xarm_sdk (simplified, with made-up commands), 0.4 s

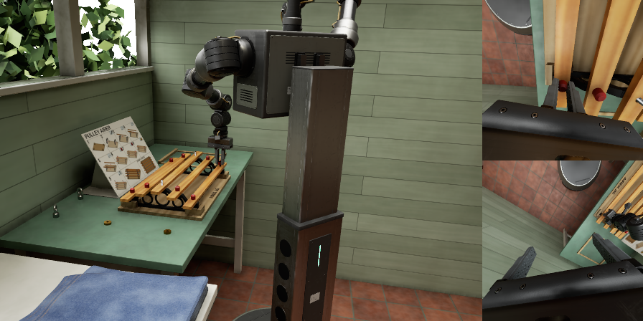R 429 -318 562, 0 0 -100, 0 100 0, 110. L 522 -15 78, 0 0 -100, 81 58 0, 17. Base. Camera -1010 917 642, 79 -54 -30, -56 -83 3
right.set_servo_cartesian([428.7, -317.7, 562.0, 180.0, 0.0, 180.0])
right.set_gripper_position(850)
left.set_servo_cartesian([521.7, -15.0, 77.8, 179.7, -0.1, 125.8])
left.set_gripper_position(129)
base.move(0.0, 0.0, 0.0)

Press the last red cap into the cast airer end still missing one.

right.set_servo_cartesian([428.6, -317.7, 562.0, 180.0, 0.1, 180.0])
left.set_servo_cartesian([521.3, -14.9, 74.8, 179.7, 0.0, 125.8])
left.set_gripper_position(0)
